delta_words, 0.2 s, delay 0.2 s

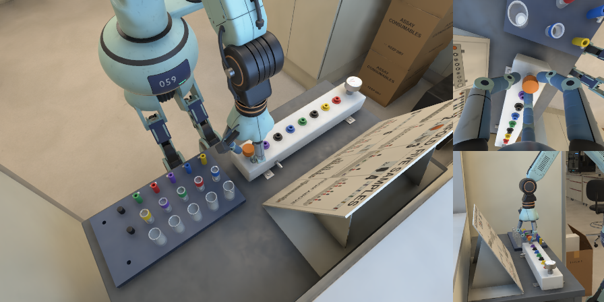R 25 523 347, 0 100 0, -37 0 93, 33, tips 0 -24 146, 21 12 146, -22 12 147. Base. Camera 592, -5 83 55, 100 5 0

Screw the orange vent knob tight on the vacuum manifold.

R tipaway 0 close 9t500504501i499500500m505497500 B500500500
